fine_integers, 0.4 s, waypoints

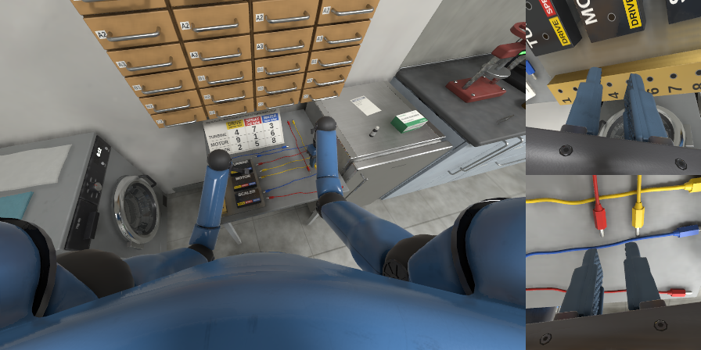R 572 -280 76, -12 -5 -99, 32 -95 0, 24. L 487 150 102, 23 11 -97, -94 28 -19, 24. Base. Camera 97 -3 794, 50 -2 -86, -4 -100 0
57151,-28014,7583,30676,5092,-2000,2416,48714,15020,10190,-17411,23074,-742,2439,0,0,0

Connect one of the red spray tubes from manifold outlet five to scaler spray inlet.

58771,-26438,5299,30558,3636,-4344,2416,48686,14995,9633,-18517,20888,-318,2439,0,16,1
